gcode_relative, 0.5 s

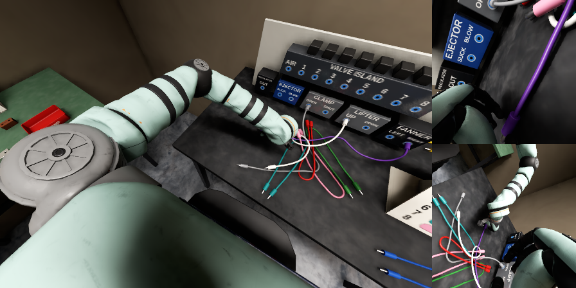R 363 -272 291, 33 -8 -94, 25 97 0, 13, tips 14 22 90, 14 58 91, 5 36 62. L 509 62 6, 1 35 -94, -99 -11 -5, 15, tips 14 -20 91, 14 -59 92, 5 -37 62. Base. Head 30 56. Camera 99 34 539, 41 28 -87, 50 -87 -5

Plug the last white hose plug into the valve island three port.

T1 G91 G1 X0.0 Y0.0 Z0.0 A0.0 B0.0 C0.0 S12.8
T2 G91 G1 X0.4 Y-0.2 Z-3.1
